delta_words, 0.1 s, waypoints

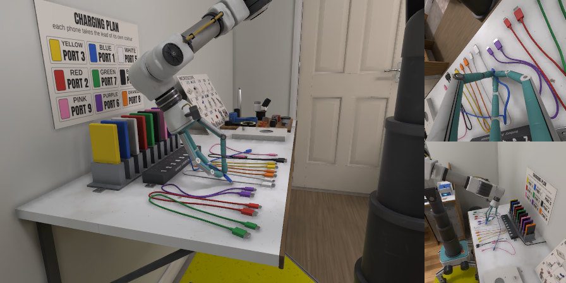R 14 249 658, 53 84 5, -84 54 -4, 2, tips 0 -11 199, 6 1 200, -4 3 199. Base. Camera 286, 0 25 97, 100 2 0

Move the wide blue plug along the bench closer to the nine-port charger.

R right 4 up 6 tipnear 1 cw 5 tipleft 14 close 1t500504499i497496498m501500500 B500500500
